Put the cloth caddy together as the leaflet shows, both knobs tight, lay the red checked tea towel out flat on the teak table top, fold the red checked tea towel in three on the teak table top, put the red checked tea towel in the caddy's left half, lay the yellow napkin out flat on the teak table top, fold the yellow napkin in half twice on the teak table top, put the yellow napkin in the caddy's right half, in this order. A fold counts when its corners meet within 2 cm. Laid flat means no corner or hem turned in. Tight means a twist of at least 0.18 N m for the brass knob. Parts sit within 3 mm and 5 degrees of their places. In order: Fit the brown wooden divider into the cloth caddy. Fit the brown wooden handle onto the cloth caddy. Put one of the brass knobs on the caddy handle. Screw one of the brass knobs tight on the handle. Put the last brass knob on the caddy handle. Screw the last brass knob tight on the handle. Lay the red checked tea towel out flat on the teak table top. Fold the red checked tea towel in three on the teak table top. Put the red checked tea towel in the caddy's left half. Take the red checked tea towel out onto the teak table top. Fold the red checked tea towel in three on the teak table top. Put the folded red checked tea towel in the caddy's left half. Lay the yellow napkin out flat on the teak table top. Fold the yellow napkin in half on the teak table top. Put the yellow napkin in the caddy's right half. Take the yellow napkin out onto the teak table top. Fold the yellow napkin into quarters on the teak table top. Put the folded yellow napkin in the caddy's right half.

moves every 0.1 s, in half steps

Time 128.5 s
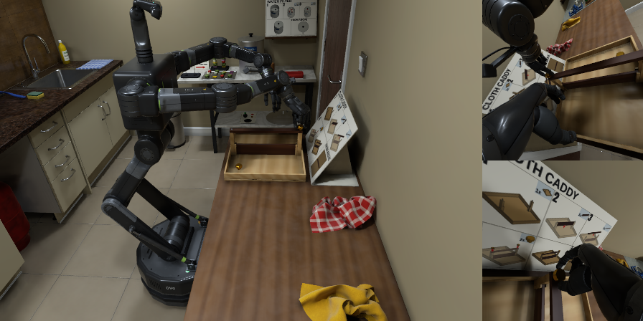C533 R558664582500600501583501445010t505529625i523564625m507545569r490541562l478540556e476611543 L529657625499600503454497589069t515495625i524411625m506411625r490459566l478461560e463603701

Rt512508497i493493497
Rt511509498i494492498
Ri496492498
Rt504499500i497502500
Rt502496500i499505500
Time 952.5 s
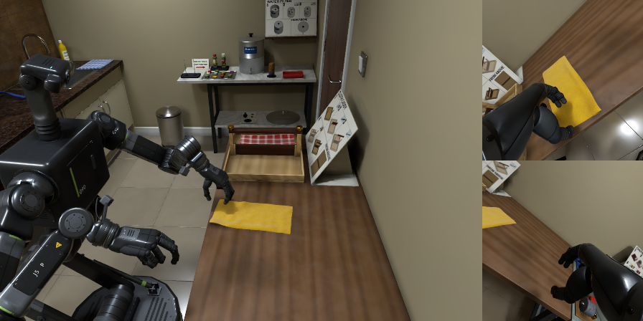C533 R440658392534594500594466498047t515515625i524578626m507578626r490540566l479539559e357656337 L467687489492600502402492517048t515485624i524422625m506422626r490460566l478461560e416684549

L511504501
R520506501
hold
hold
hold
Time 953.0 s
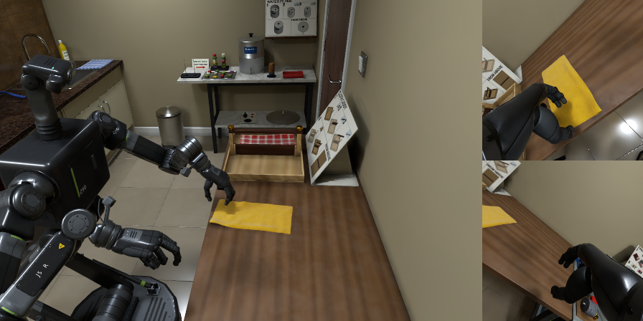C533 R442660392534594501594467498047t515515625i524578626m507578626r490540566l479539559e356656338 L469688489491600502402491517048t515485624i524422625m506422626r490460566l478461560e415684549

hold
hold
hold
hold
hold
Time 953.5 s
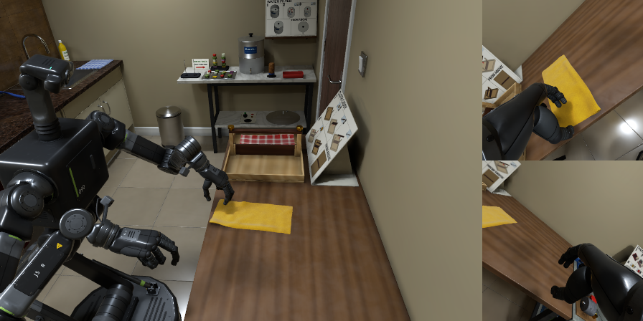C533 R442659392534594501594466498047t515515625i524578626m507578626r490540566l479539559e355656338 L468688489491600502402491517048t515485624i524422625m506422626r490460566l478461560e414684549

hold
L496502503
L493506501
L490512502501500503500
L490516502502500505500
L489522503
